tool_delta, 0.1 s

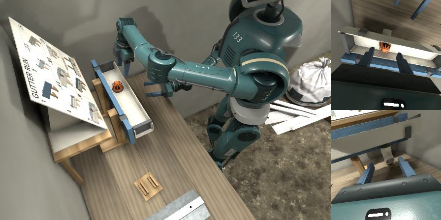R -87 895 790, -98 0 -20, -20 0 98, 68. L -190 743 783, -19 98 -11, 49 0 -87, 62. Base. Camera 1043, 0 80 59, 100 0 0

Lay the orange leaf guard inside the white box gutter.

R500500500500500500500 L519501469500500500500 B500500500
